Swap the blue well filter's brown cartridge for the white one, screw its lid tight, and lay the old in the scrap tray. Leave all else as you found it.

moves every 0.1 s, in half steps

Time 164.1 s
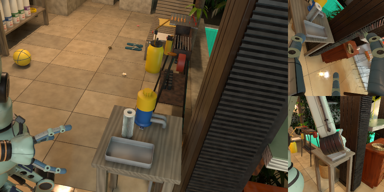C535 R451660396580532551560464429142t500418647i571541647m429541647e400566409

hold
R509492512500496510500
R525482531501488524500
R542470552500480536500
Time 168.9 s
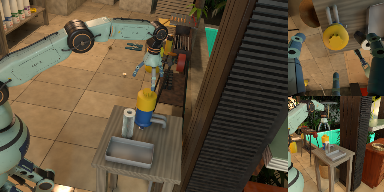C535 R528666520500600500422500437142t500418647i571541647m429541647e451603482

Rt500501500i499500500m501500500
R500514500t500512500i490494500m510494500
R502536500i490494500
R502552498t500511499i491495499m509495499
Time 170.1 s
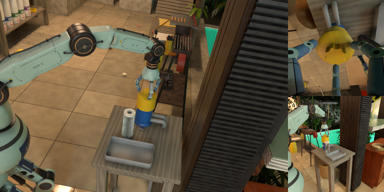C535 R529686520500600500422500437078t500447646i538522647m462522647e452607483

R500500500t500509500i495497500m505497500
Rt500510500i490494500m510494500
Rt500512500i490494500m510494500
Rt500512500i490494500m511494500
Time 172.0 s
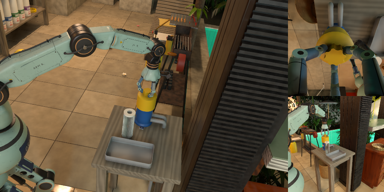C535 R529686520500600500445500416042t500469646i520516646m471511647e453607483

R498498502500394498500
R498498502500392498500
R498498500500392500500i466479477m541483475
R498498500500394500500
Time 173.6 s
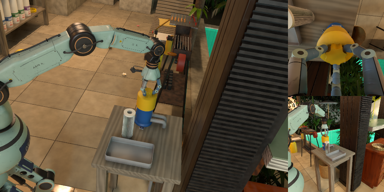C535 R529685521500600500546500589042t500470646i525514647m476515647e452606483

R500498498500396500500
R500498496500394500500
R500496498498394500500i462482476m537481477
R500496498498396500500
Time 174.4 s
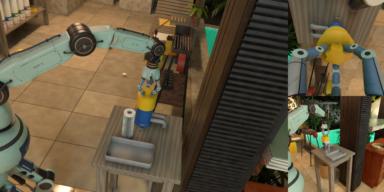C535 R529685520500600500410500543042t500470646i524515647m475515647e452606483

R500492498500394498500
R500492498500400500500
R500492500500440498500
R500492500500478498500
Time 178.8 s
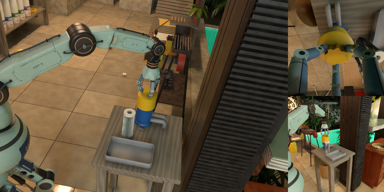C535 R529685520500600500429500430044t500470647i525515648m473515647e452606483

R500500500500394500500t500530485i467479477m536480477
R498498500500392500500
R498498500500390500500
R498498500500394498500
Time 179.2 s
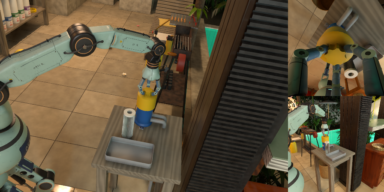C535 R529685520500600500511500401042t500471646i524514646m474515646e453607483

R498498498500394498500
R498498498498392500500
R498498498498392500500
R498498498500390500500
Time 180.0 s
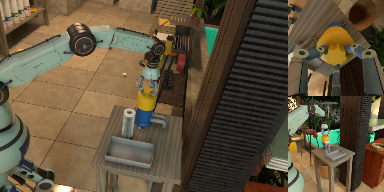C535 R529685521500600500600500508042t500472646i525515646m475516646e452607483

R500498496500392498500
R500498496500394498500
R500498496500392500500
R502498496500392500500
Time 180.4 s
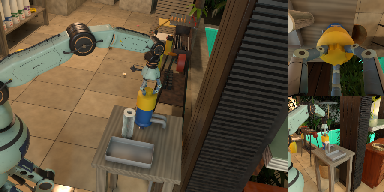C535 R529684521500600500561500579042t500472646i525515646m475516646e452606483

R502496498500392500500
R502496498500392498500
R502496498500394498500
R502494498500392500500t500528486m534478478
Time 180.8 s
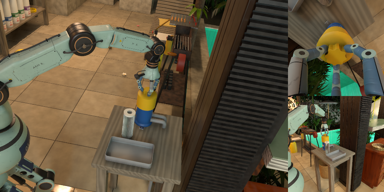C535 R529684520500600500473500596042t500472646i525515646m475516646e452606483

R502494498500392500500
R502494498500392498500
R500494498500392498500
R500492500500392498500
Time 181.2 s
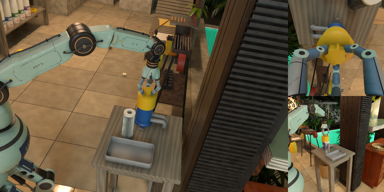C535 R529684520500600500411500545042t500472646i524515646m474515646e452606483

R502492500500392500500
R500492500500400500500
R500492500500436498500
hold
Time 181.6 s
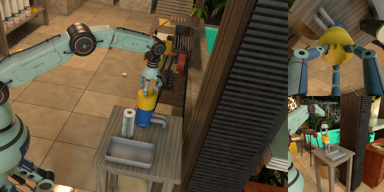C535 R529684520500600500402500479042t500472646i524515646m474515646e452606483

hold
R500492500500500500500
hold
hold
R500494500t500522491i474483485m527482485
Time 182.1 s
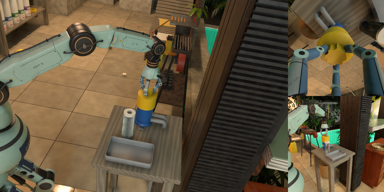C535 R529684520500600500402500478042t500472646i524515646m474515646e452606483

R500496500500502500500t500508498i491494497m510493497
R500498500500504500500t500499500i501500500m499500500
R500500500500514500500t500497500i502502500m498501500
R500500500500550500500t500495499i504502499m496502499
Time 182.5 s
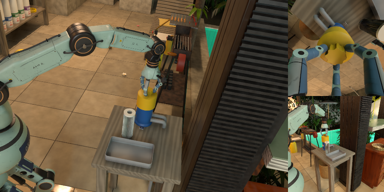C535 R529684520500600500402500483047t500469647i527516647m473517647e452606483

R500500500500588500500t500488499i510506499m490504499
R498502500500604500500t500491500m490504499
R498502500500608500500i506503500m494503500
R500502500500608500500m499501500
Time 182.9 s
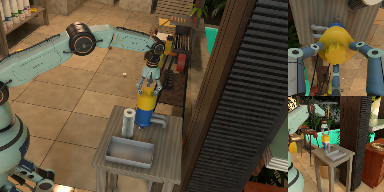C535 R529684520501600500422501562067t500459646i536521646m463521646e452606483

R500502500500608502500
R500500500500608502500
R500500498500606500500
R500500500500608500500
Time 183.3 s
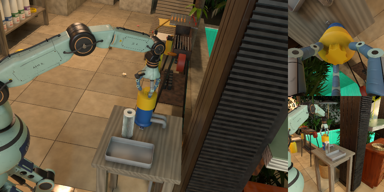C535 R529684520500600500493500600067t500459646i536521646m464521646e452606483

R500500500500608500500
R500500500500606500500
R500500500502608500500
R500500500502608500500
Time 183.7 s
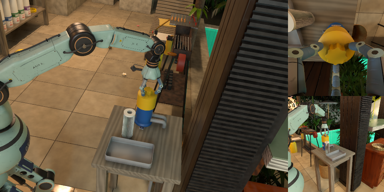C535 R529684520500600500569500573067t500459646i536521646m464521646e452606483

R500500500500608500500
R500500500500608500500
R500500500500608502500
R500500500500606502500
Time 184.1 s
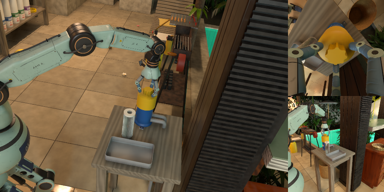C535 R529684520500600500600500509067t500459646i536521646m464521646e452606483

R500500500500606500500
R500500500500610498500
R500500500500608500500
R500500500500606500500
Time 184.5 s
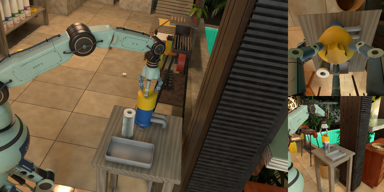C535 R529684520500600500567500426067t500459646i536521646m464521646e452606483

R500500500500608500500
R500498500500608500500
R500500500500608500500
R500500500500608500500
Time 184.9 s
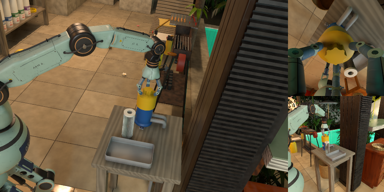C535 R529684520500600500491500400067t500459646i536521646m464521646e452606483

R500500500500608500500t500505500i496498500m504497500
R500500500500608500500
R500500500500598500500t500510500i491495500m508495500
R500500500500560500500t500512500i490494500m510494500
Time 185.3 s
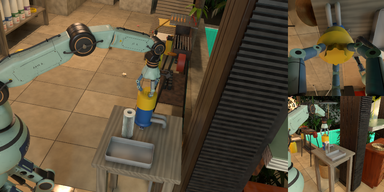C535 R529684520500600500425500433053t500467646i530517646m470517646e452606483

Rt500511500i490494500m510494500
R500500500500500500500t500499500i490494500m510494500
R500500498500486500500t500506498i494497498m507496498
R500502498500448500500t500518493i481489490m520488490
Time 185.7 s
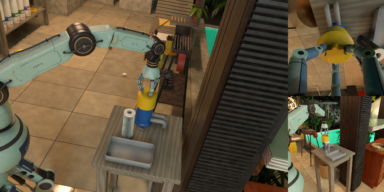C535 R529684520500600500426500433045t500468647i525515648m473514648e452606483

R500502500500412500500t500530487i470482481m532483480
R500500500500396500500t500532485i468480478m536482477
R500498500500392498500t500530485
R500498498500392498500i468479479
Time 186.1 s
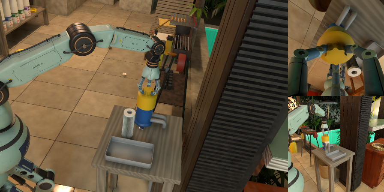C535 R529684520500600500491500400042t500471646i524515646m474514646e452606483

R500498498500392500500
R500498498500392500500
R500498498500392500500
R500498498500390500500
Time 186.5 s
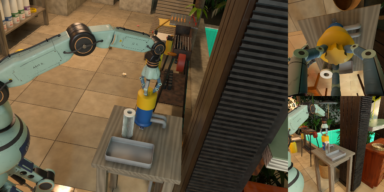C535 R529684520500600500574500433042t500471646i524515646m474514646e452606483

R500498498500392500500
R500498498500392498500
R500498498500392498500t500529486i468478478
R500498498500392500500
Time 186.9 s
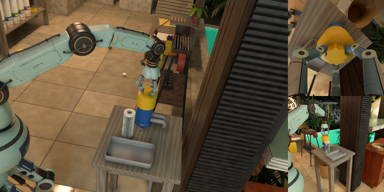C535 R529684520500600500600500510042t500471646i524515646m475514646e452606482

R500498498498394500500
R500498498500392500500
R500498498500390500500
R500498498500392498500
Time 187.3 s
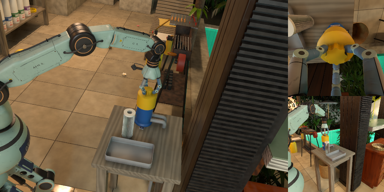C535 R529683520500600500560500580042t500471646i525515646m475515646e452606483

R500498498500394498500
R500498498500392500500
R500496498498392500500
R500496498500392500500
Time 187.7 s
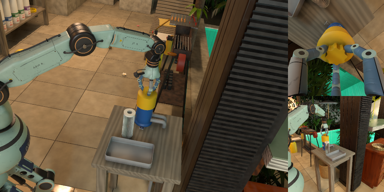C535 R529683520500600500493500600042t500471646i525515646m475515646e452606483

R498496498500392500500
R498494498500390498500
R500494498500392498500i468476477
R500494498500392498500
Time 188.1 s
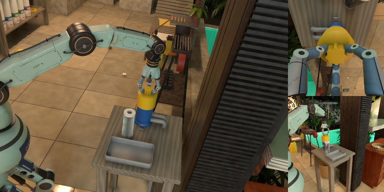C535 R529683521500600500416500554042t500471646i524515646m475515646e452606483

R500492498500392500500
R500492498500390500500
R500492498500400498500
R500492498500438498500
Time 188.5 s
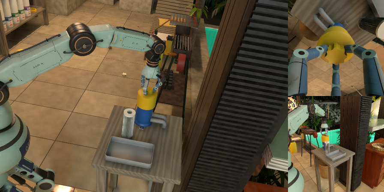C535 R529683521500600500402500481042t500471646i524515646m475514646e452606483

hold
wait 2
R500494498t500515495i483487492m519490492
R500496498t500501500i499500500m501500500
R500498498500504500500t500498500i502501500m498501500
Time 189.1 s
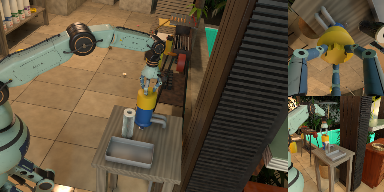C535 R529683521500600500403500477044t500470647i525515647m474515647e452606483

R500500498500514500500t500496500i503502500m497502500
R500500498500546500500t500490500i510505500m492505500
R500500498500578500500t500489500i510505500m491505500
R500500500500592500500t500493500i507503500m493504500
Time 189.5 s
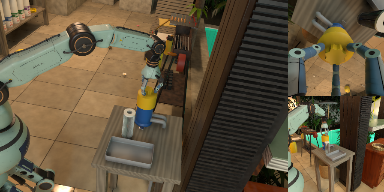C535 R529683520500600500401500510061t500461647i533519647m467519647e452606482

R500500502500594500500t500498500m497501500
R500500502500596500500t500501500
R500500500500596500500m501500500
R500500500500594500500
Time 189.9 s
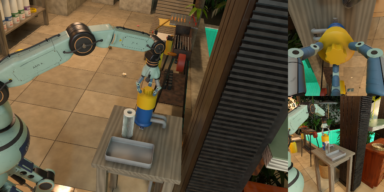C535 R529683520500600500432500573066t500459647i535520647m464520647e452606483

R500500500500594500500t500505500i495498500m505498500
R500500500500594500500m505497500
R500500500502588500500t500510500i491495500m509494500
R500500500502554500500t500513500i490494500m511493500
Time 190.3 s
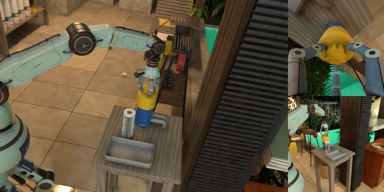C535 R529683520500600500496500600055t500465647i530518647m469518647e452605482

Rt500513500i490493500m511494500
R500500500500498500500t500509500i495497500m508495500
R500502500500488500500t500511495i486492493m514492493
R500502500500456500500t500521489i473484484m527484484
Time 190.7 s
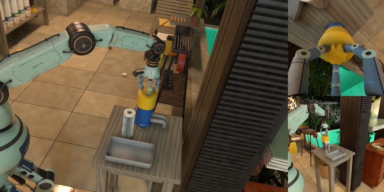C535 R529683520500600500500500600044t500471648i526516648m474515648e452605482

R500500500498422500500t500529483i464478475m537479474
R500496500498408500500t500529485i466479477m536480476
R500494500500404500500t500528486i466479478m536481477
R500494500500406500500
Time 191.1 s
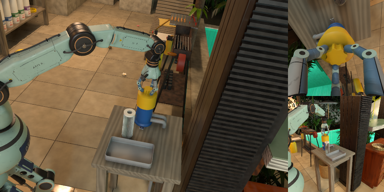C535 R529683520500600500439500579042t500472646i525515646m474514647e452606482

R498492500500406500500
R498492500500404500500
R498490500500404500500
R498490500500404498500
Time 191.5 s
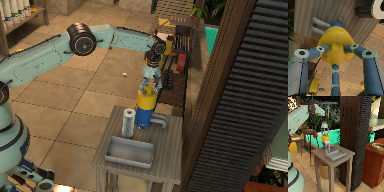C535 R529683520499600500402499519042t500472646i525515646m474513647e452606483

R498490500500412498500i467479479m537482477
R498490498500446500500
R500498500500482500500
hold
